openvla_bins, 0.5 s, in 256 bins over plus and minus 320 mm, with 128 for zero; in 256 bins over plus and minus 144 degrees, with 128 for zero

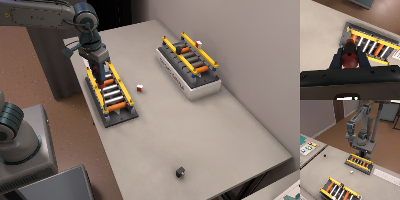R -188 -94 873, 2 67 74, -76 -47 45, 31. Base. Camera 843, 1 -69 -72

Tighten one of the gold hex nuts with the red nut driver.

128 128 128 128 137 138 51 128 128 128
